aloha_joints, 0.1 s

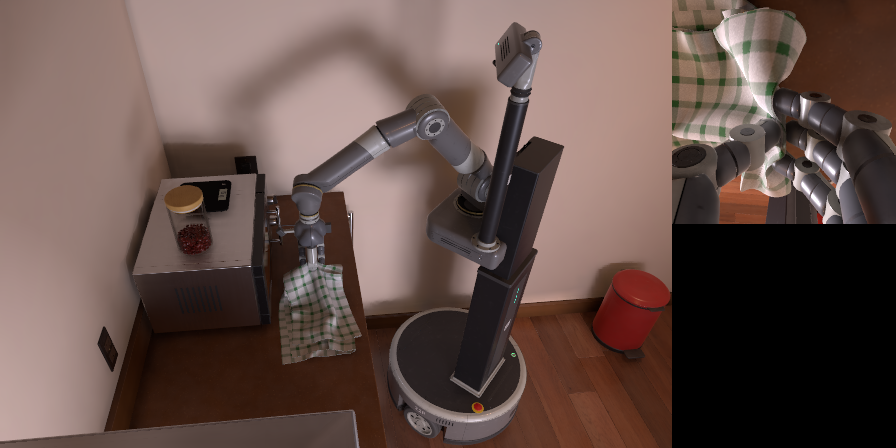R joints -70 35 -13 90 -5 66 78, 348 528 1028, -4 3 -100, 71 -71 -5, 1, tips 0 -15 175, 30 -1 176, 0 9 179, -30 -1 175. Torso joints 806. Camera -479 1373 2166, 50 -58 -64, -77 -64 -1
[-1.215, 0.605, -0.236, 1.566, -0.091, 1.158, 1.364, 0.00, 0.000, -0.015, 0.175, 0.030, -0.001, 0.176, 0.000, 0.009, 0.179, -0.030, -0.001, 0.175, 0.806]

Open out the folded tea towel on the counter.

[-1.223, 0.622, -0.251, 1.582, -0.105, 1.123, 1.381, 0.00, 0.000, -0.007, 0.171, 0.030, -0.002, 0.175, 0.000, -0.001, 0.175, -0.030, -0.001, 0.175, 0.806]
